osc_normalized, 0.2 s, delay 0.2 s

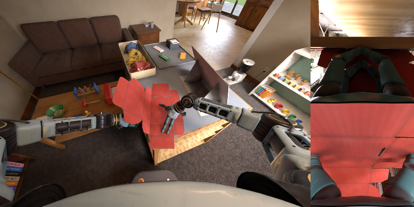R 449 -65 829, 1 57 -82, -100 2 0, 112, tips 18 -94 113, 19 95 112, -19 93 114, -19 -94 113. L 448 71 845, 25 -87 -42, 96 28 0, 0, tips 19 3 130, 19 -7 131, -19 -5 130, -19 5 130. Base. Head -3 53. Camera 127 -3 1414, 60 -3 -80, -5 -100 0

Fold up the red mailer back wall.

[0.000, 0.000, 0.000, 0.000, 0.000, 0.000, -1.00, 0.000, 0.000, 0.000, 0.000, 0.000, 0.000, 0.000, 0.000, 0.000, 0.000, 0.000, 0.000, -0.003, -0.059, 0.033, 0.000, 0.000, 0.000, 1.00, 0.000, 0.000, 0.000, 0.000, 0.000, 0.000, 0.000, 0.000, 0.000, 0.000, 0.000, 0.000, 0.000, 0.000, 0.000, 0.000, 0.000]
